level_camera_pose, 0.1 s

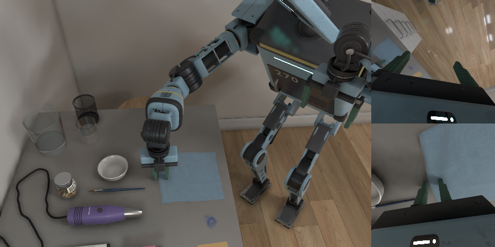R -83 904 690, 0 100 0, 100 0 7, 26. L 364 598 662, 0 100 0, 75 0 -66, 110. Camera 917, 0 69 72, 100 0 0
R479726422500600500600500507026 L591650415500600500575500434110

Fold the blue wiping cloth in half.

R479727422500600500600500506021
